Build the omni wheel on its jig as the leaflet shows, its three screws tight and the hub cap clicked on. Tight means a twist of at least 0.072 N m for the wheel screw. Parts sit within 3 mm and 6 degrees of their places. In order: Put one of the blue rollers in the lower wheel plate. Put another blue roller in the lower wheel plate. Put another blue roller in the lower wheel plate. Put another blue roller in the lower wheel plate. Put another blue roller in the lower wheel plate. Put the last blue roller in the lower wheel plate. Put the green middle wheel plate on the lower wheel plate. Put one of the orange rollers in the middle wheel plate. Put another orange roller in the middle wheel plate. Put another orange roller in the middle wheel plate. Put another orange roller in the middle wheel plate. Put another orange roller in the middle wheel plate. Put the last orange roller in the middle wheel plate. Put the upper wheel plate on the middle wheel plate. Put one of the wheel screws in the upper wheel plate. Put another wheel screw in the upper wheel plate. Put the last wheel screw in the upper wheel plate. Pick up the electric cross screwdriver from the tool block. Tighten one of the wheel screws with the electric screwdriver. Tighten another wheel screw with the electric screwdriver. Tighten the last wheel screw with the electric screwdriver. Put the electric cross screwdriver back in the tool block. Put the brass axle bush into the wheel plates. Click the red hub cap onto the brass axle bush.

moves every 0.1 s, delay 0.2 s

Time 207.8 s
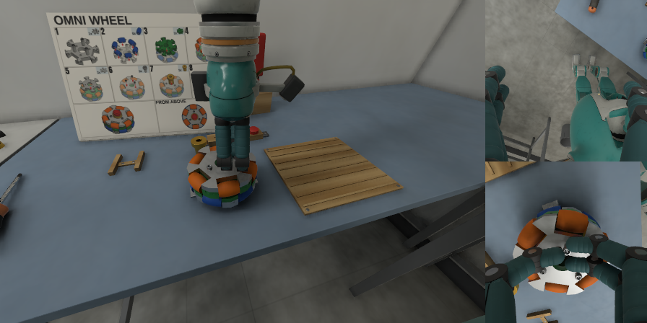C540 R496543301500600500500500400000t500490629i512508630m488506630e559465337 L412448231500600500570500571126t500575645i512426647m488426647e404418162 E454541

hold
R500501500
R500502500
R500502500
R500502500
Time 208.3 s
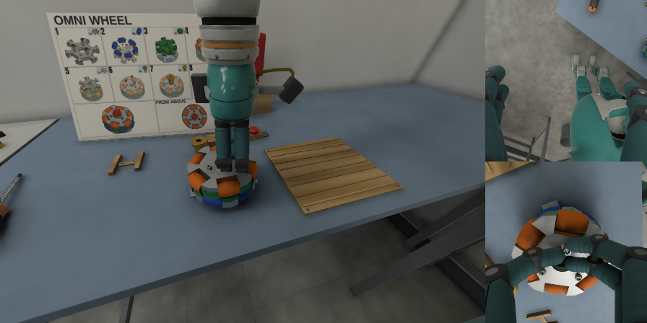C540 R496544301500600500500500400000t500490629i512508630m488506630e559466337 L412448231500600500570500571126t500575645i512426647m488426647e404418162 E454541

R500502500
R500502500
hold
hold
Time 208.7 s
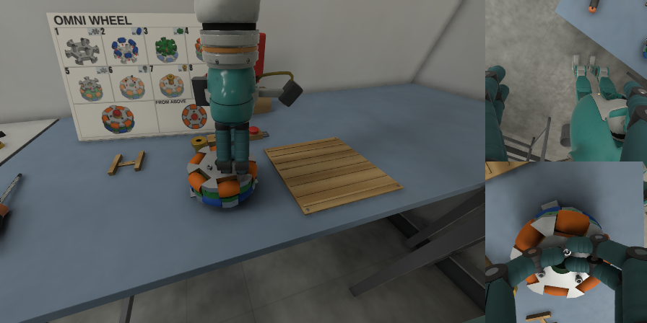C540 R496545301500600500500500400000t500490629i512508630m488506630e559466337 L412448231500600500570500571126t500575645i512426647m488426647e404418162 E454541

hold
Ri500499500
Rt500500501i500499500
Rt500498500i500502500m500502500
Rt500497500i500503500m500503500
Rt500496499i500504499m500505500
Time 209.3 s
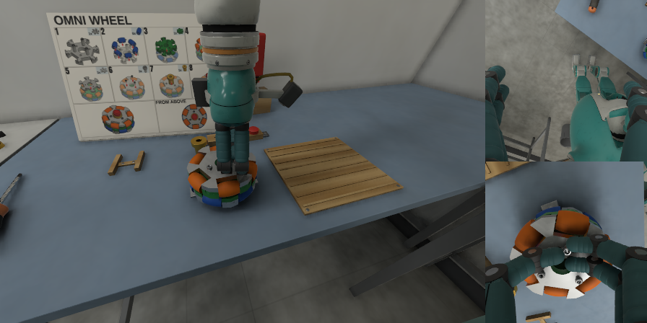C540 R496545301500600500500500400001t500490630i512508631m488506630e559466337 L412448231500600500570500571126t500575645i512426647m488426647e404418162 E454541

Rt500493500i500507500m500509501
Rt500495500
Rm500506500
Ri500502500m500503500
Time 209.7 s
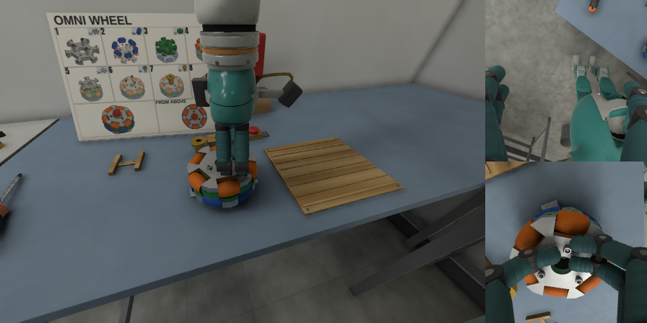C540 R496545301500600500500500400010t500485629i512513630m488511630e559466337 L412448231500600500570500571126t500575645i512426647m488426647e404418162 E454541

hold
hold
hold
R500496500
R500490500
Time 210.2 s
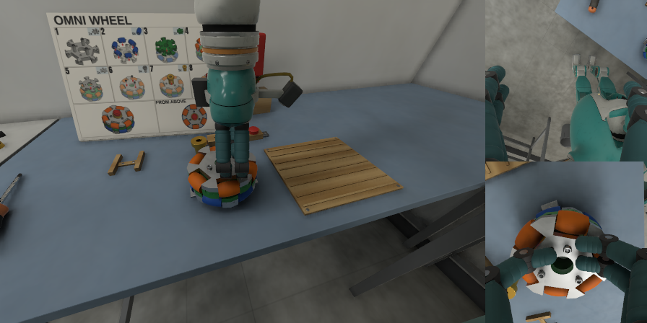C540 R496545301500600500500500400018t500482629i512517630m488517630e559466337 L412448231500600500570500571126t500575645i512426647m488426647e404418162 E454541

R500481500
R500473500
R500472500e502480499
R500476500
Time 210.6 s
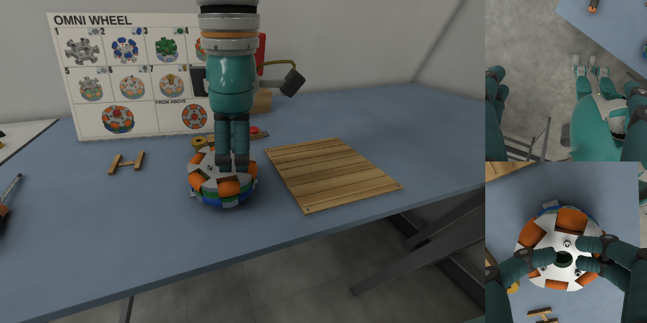C540 R496540301500600500500500400018t500482629i512517630m488517630e560464337 L412448231500600500570500571126t500575645i512426647m488426647e404418162 E454541

R500484500
R500494500
hold
hold
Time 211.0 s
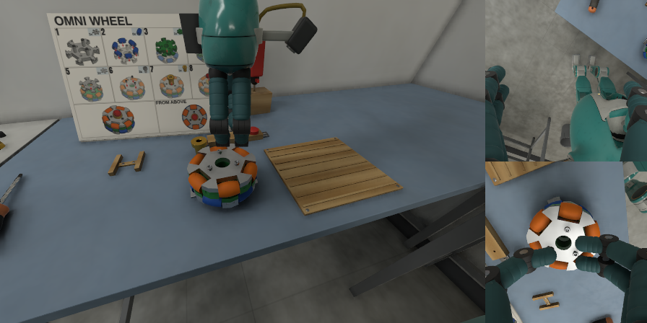C540 R496530301500600500500500400018t500482629i512517630m488517630e561457337 L412449231500600500570500571126t500575645i512426647m488426647e404418162 E454541

hold
Rt500498502i500502502m500502502
Rt500487511i500514511m500514511
Rt500466518i500535518m500535518
Rt500455514i500544514m500544514
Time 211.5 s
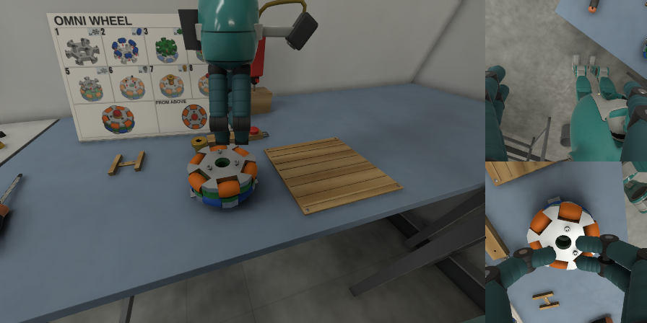C540 R496530301500600500500500400021t500480631i512518632m488518632e561457337 L412448231500600500570500571126t500575645i512426647m488426647e404418162 E454541

Rt500461505i500538505m500538505
Rt500475498
Rt500488498i500513498m500513498
Rt500495498
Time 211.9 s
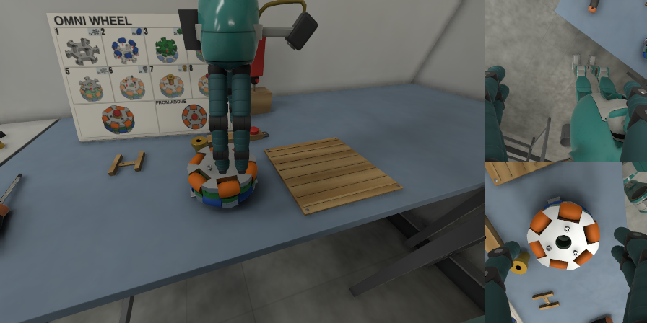C540 R496530301500600500500500400114t500433648i512565649m488565649e561457337 L412448231500600500570500571126t500575645i512426647m488426647e404418162 E454541

Ri500504499m500504499
R501493504500501500500t500508499i500492499m500492499
R502482512500502500500t500512500i500488500m500488500
R503470521500503500500t500512500i500489499m500489499
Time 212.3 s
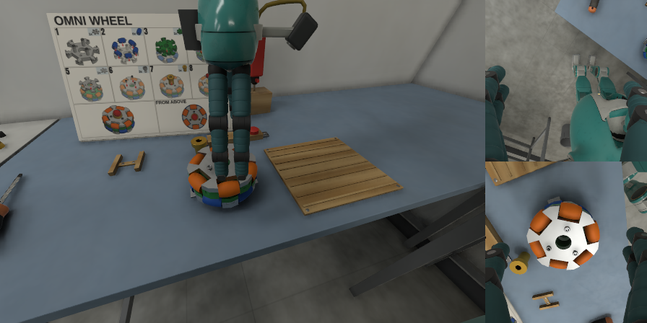C540 R496530301500600500500500400126t500426646i512573647m488573647e561457337 L412448231500600500570500571126t500575645i512426647m488426647e404418162 E454541

R504461529500505500500t500509500i500489500m500490500
R505457536500506500500t500506500i500489500m500489500
R505460540500507500500t500505500i500488500m500488500
R506465543500507500500t500505500i500489500m500489500
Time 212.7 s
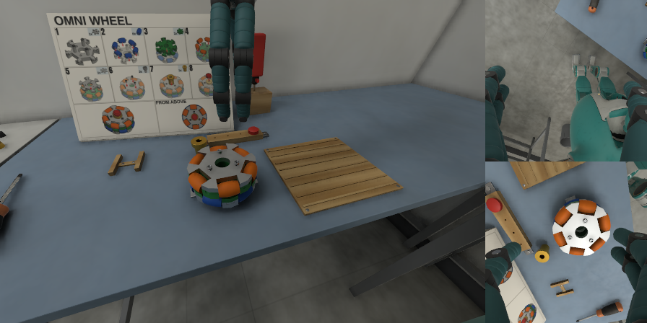C540 R498515312500600500494500400100t500441646i512558647m488558647e568450335 L412448231500600500570500571126t500575645i512426647m488426647e404418162 E454541

R506470544500507499500t500507500i500496500m500496500
R507475546501508499500t500508500i500496500m500495500
R507481548501508500500t500508500i500497500
R507486548501508500500t500499500i500496500
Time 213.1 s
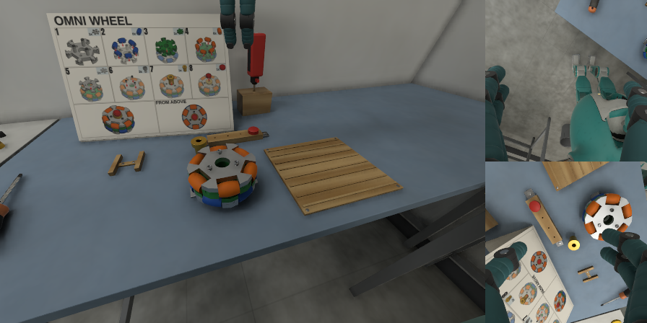C540 R501500331500600499483500401082t500448646i512547647m488547647e575445333 L412449231500600500570500571126t500575645i512426647m488426647e404418162 E454541

R508490547501508500500t500499500i500499500
R507494546500508500500t500499500e496498501
R506498546500508500500t500504500i500497500m500497500
R506499545501507500500i500500499m500500499
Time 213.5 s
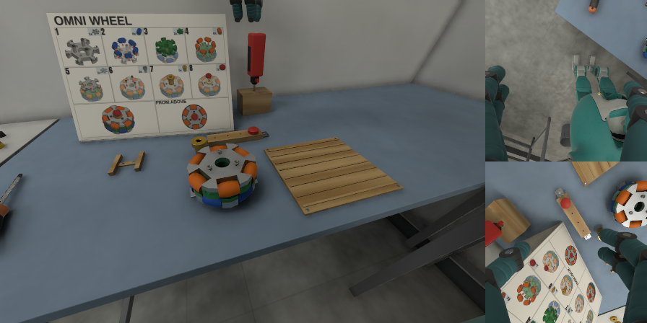C540 R504494352500600500471500404077t500450646i512544647m488544647e576444332 L412448231500600500570500571126t500575645i512426647m488426647e404418162 E454541

R507499544501507500500i500498500m500498500
R507500538501507499500i500501500m500501500
R505500530501505500500
R503499520501503500500
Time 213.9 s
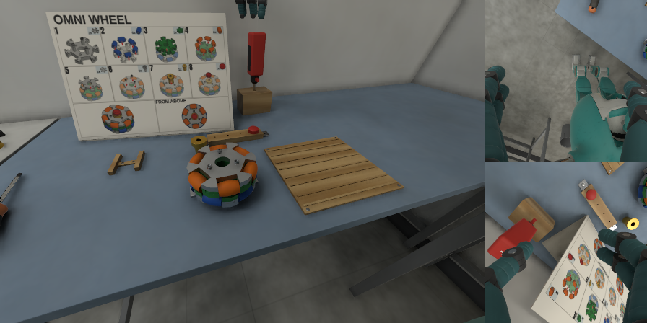C540 R507494372500600499460499408072t500454646i512543646m488543646e572444334 L412448231500600500570500571126t500575645i512426647m488426647e404418162 E454541

Ri500501500m500501500
R500500501
R500500500
hold
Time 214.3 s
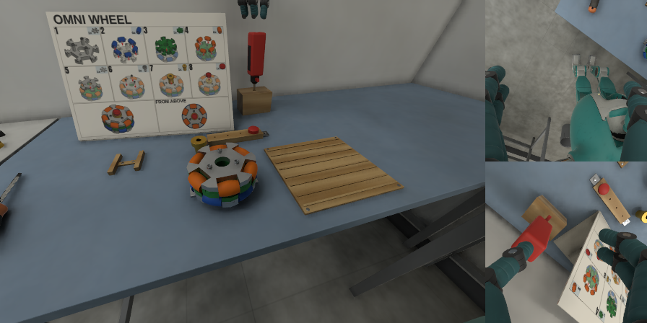C540 R508493378500600500457500410073t500454646i512544647m488544647e568445335 L412448231500600500570500571126t500575645i512426647m488426647e404418162 E454541

R500500504500496500500
R501500510500488500500
R502500518500478500500
R504501525501470500500
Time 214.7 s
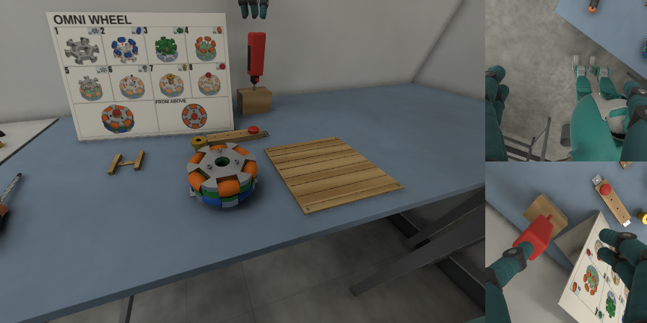C540 R508493380500600500462500408073t500454646i512544647m488544647e567445335 L412448231500600500570500571126t500575645i512426647m488426647e404418162 E454541

R504504527501467500500
R503508526500468500500
R502519519500476500500
R501533509501489500500
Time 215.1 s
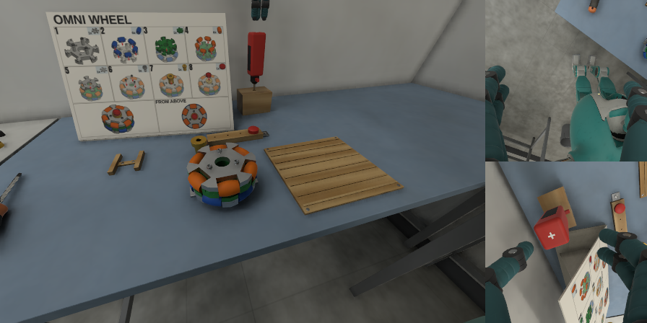C540 R510495390500600500505500400073t500454646i512544647m488544647e561447336 L412448231500600500570500571126t500575645i512426647m488426647e404418162 E454541

R500541502501497500500
R500543500
R500539500
R500531500
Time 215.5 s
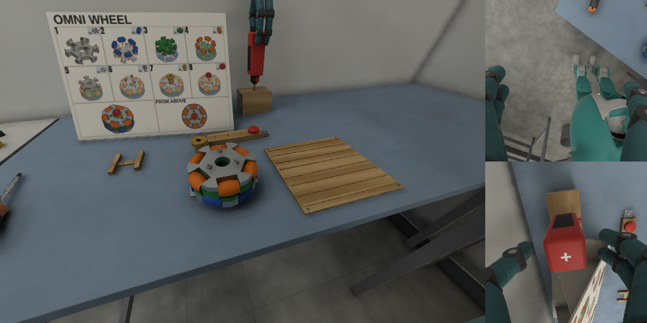C540 R510509394500600500521500402073t500454646i512544647m488544647e558453337 L412448231500600500570500571126t500575645i512426647m488426647e404418162 E454541

R500520500
hold
R500501500
R500500500
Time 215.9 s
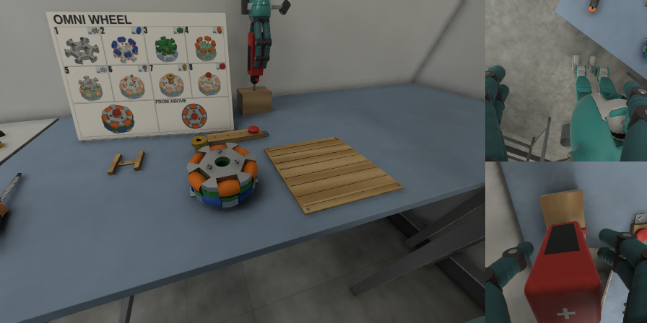C540 R511521394500600500521500402073t500454646i512544647m488544647e559459337 L412448231500600500570500571126t500575645i512426647m488426647e404418162 E454541

hold
Rt500504500i500495500m500495500
hold
Rt500504500i500495500m500495500
Rt500504500i500495500m500495500
Rt500505500i500495500m500495500
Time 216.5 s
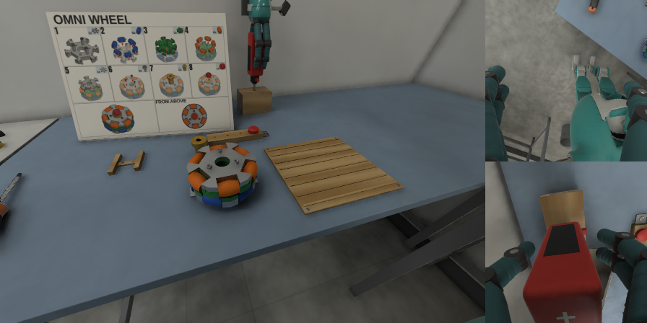C540 R510521394500600500521500402067t500457646i512541647m488541647e559459337 L412448231500600500570500571126t500575645i512426647m488426647e404418162 E454541

Rt500505500i500495500m500495500
Rt500505500i500495500m500495500
Rt500505500i500495500m500495500
Rt500505500i500495500m500495500
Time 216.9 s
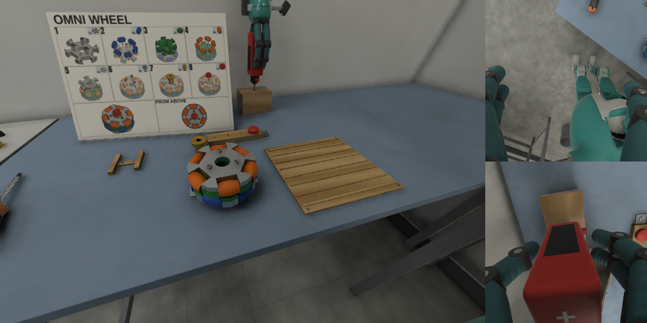C540 R510521394500600500521500402057t500462646i512535647m488535647e559459337 L412448231500600500570500571126t500575645i512426647m488426647e404418162 E454541

Rt500506500i500495500m500495500
Rt500506500i500495500m500495500
Rt500506500i500495500m500495500
Rt500501500i500495500m500499500
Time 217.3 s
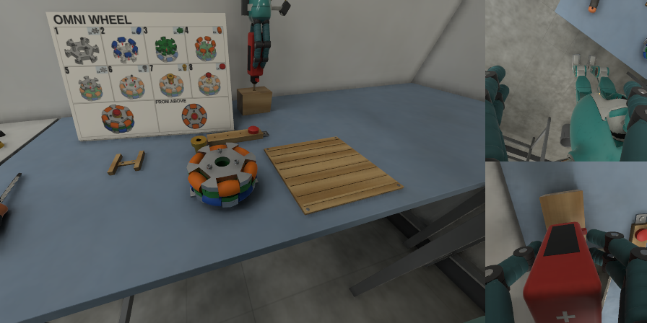C540 R511521394500600500521500402045t500468646i512530647m488530647e559459337 L412448231500600500570500571126t500575645i512426647m488426647e404418162 E454541

Ri500495500
Rt500509498i500495499m500494499
Rt500523492i500486495m500484495
Rt500535485i500477491m500475491
Rt500536483i500474490m500472490
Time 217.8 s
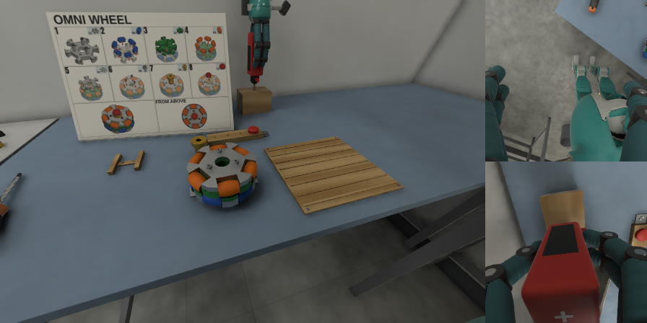C540 R511521394500600500521500402039t500470646i512525647m488528647e559459337 L412448231500600500570500571126t500575645i512426647m488426647e404418162 E454541

R500493500i500473490m500472490
R500482499
R500470500
R500461500
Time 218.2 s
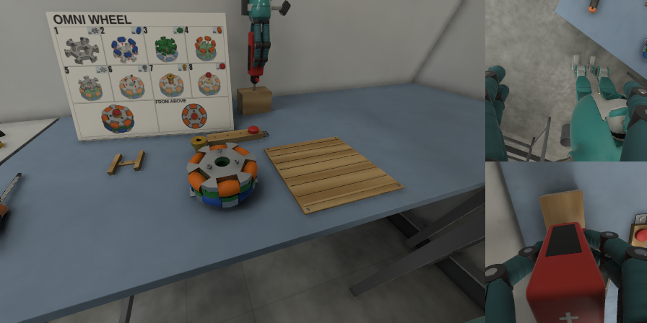C540 R511520394500600500521500402035t500473645i512525646m488527646e559459337 L412448231500600500570500571126t500575645i512426647m488426647e404418162 E454541

R498458495
R496460485
R493471472
R490486459e522488495
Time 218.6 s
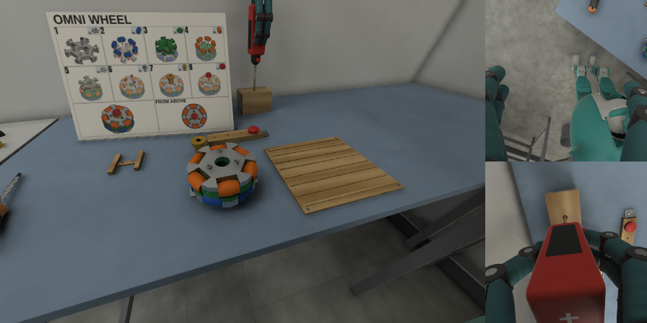C540 R510505393500600500521500402035t500473645i512525646m488527646e559452337 L412448231500600500570500571126t500575645i512426647m488426647e404418162 E454541

R488498451e523491495
R488500449
R488502448
R487499449
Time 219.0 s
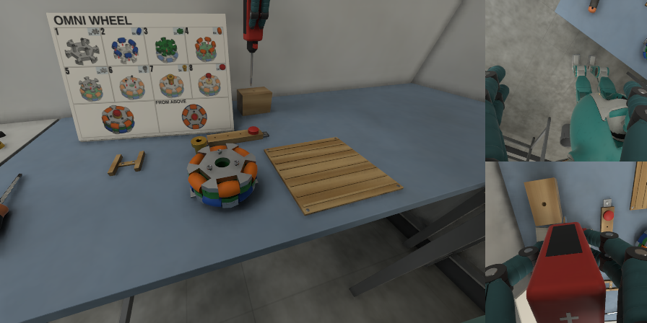C540 R506498377500600501521501402035t500473645i512525646m488527646e568447335 L412448231500600500570500571126t500575645i512426647m488426647e404418162 E454541

R487499449
R486499448
R486499448
R486499448499500501500
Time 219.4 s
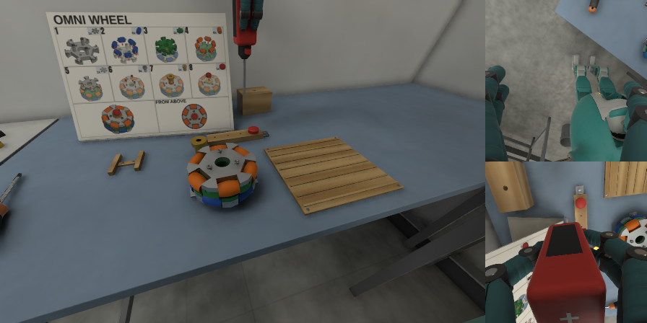C540 R501498355500600501521501402035t500473645i512525646m488527646e572445334 L412448231500600500570500571126t500575645i512426647m488426647e404418162 E454541

R487499448
R488499448e486495501
R489500450e483495501
R489501453500500500500e480497502
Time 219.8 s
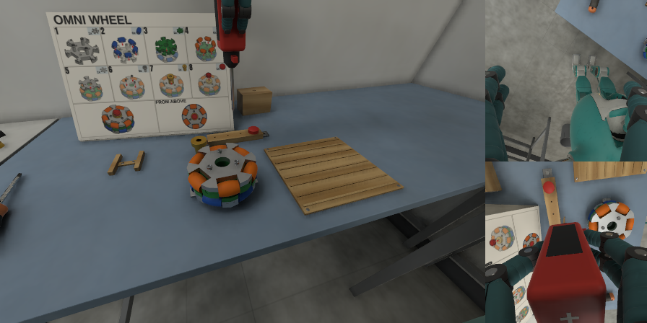C540 R495498332499600501521501402035t500474645i512525647m488527646e570445334 L412448231500600500570500571126t500575645i512426647m488426647e404418162 E454541

R491505464
R495509478
R498508490
R500504497
